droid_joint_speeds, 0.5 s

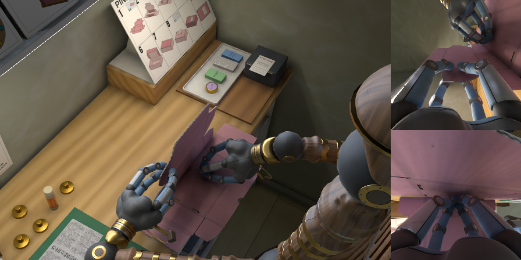R joints -15 -26 -16 119 -17 -44 -31, 489 2 823, 73 25 -64, 20 81 55, 0, tips 0 -7 179, 9 2 180, -1 10 181, -11 1 179. L joints 12 4 12 83 90 -113 -54, 535 151 942, 2 -100 3, -62 -4 -78, 21, tips 0 20 179, 20 0 179, 1 -21 179, -21 1 179. Torso joints 459. Base. Camera 122 736 1983, 32 -56 -77, -85 -53 4

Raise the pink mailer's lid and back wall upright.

[0.00, 0.00, 0.00, 0.00, 0.00, 0.00, 0.00, 1.00, 0.000, 0.000, 0.000, 0.000, 0.000, 0.000, 0.000, 0.000, 0.000, 0.000, 0.000, 0.000, 0.01, -0.09, 0.01, 0.07, 0.01, -0.03, -0.36, 0.91, 0.000, 0.000, 0.000, 0.000, 0.000, 0.000, -0.002, 0.003, -0.001, 0.002, 0.000, -0.001, 0.000, 0.000, 0.000, 0.000]
